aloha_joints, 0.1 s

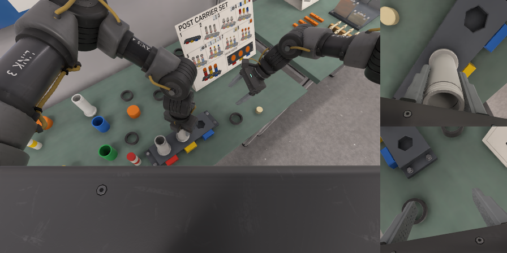R joints 78 34 -108 75 -47 26 -149, 549 -194 95, -13 53 -83, 97 24 0, 85. L joints 88 -2 -123 107 -59 -11 -14, 380 31 90, 0 0 -100, -51 -86 0, 41. Torso joints 922. Base. Camera 111 0 715, 41 0 -91, 0 -100 0
[1.539, -0.041, -2.147, 1.875, -1.022, -0.192, -0.236, 0.37, 1.359, 0.586, -1.884, 1.307, -0.818, 0.448, -2.595, 0.77, 0.922, 0.000, 0.000, 0.000]

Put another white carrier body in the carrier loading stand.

[1.534, -0.039, -2.149, 1.867, -1.020, -0.193, -0.235, 0.29, 1.358, 0.585, -1.884, 1.305, -0.818, 0.449, -2.595, 0.77, 0.922, 0.000, 0.000, 0.000]
